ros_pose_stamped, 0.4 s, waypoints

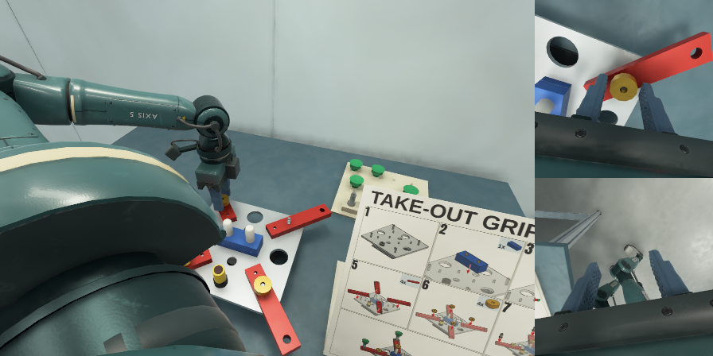R 309 -421 167, 0 0 -100, -68 -73 0, 60. L 285 467 92, 0 0 -100, 79 61 0, 40. Base. Head 50 40. Camera 84 65 522, 49 59 -64, 76 -64 0
right_pose: {position: {x: 0.3094, y: -0.4209, z: 0.1671}, orientation: {x: 0.931, y: -0.365, z: 0.002, w: 0.001}}
right_gripper: {position: 0.0604}
left_pose: {position: {x: 0.2853, y: 0.4674, z: 0.0925}, orientation: {x: -0.439, y: -0.898, z: 0.001, w: 0.001}}
left_gripper: {position: 0.0399}
base: {forward: 0.0000, left: 0.0000, turn_left: 0.000}
head: {pan: 0.871, tilt: 0.699}

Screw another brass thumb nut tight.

right_pose: {position: {x: 0.3085, y: -0.4210, z: 0.1671}, orientation: {x: 0.931, y: -0.364, z: 0.002, w: 0.001}}
left_pose: {position: {x: 0.2859, y: 0.4676, z: 0.0919}, orientation: {x: -0.364, y: -0.931, z: 0.001, w: 0.000}}
left_gripper: {position: 0.0000}
base: {forward: 0.0003, left: -0.0001, turn_left: 0.000}
